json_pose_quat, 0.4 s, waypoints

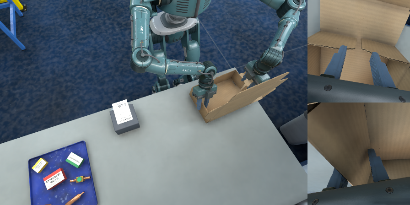R 526 -82 47, 46 -13 -88, -6 98 -18, 33. L 498 178 86, -1 1 -100, 100 5 -1, 42. Base. Camera 781 -430 876, -39 13 -91, 33 94 -1
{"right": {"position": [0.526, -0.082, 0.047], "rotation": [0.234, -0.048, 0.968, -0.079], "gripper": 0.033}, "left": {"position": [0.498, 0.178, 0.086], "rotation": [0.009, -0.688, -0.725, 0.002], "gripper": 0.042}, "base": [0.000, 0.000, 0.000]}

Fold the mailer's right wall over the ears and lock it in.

{"right": {"position": [0.527, -0.090, 0.045], "rotation": [0.229, -0.048, 0.969, -0.078], "gripper": 0.007}, "left": {"position": [0.498, 0.179, 0.079], "rotation": [0.010, -0.686, -0.728, 0.005], "gripper": 0.043}}
